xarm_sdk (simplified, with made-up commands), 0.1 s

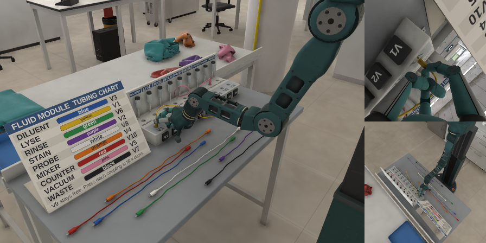R 623 104 962, 88 24 -40, 36 21 91, 15, tips 0 29 105, 10 6 149, -5 3 148. Base. Camera -168 782 1625, 59 -60 -54, -72 -69 0
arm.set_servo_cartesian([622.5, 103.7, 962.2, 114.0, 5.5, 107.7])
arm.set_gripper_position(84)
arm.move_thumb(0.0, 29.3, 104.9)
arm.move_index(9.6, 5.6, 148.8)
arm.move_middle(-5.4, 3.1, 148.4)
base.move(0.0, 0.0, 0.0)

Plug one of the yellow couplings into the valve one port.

arm.set_servo_cartesian([622.7, 103.6, 963.5, 113.8, 5.6, 107.6])
arm.set_gripper_position(66)
arm.move_thumb(0.0, 29.3, 106.8)
arm.move_index(15.6, 8.6, 147.8)
arm.move_middle(-10.4, 6.1, 149.5)
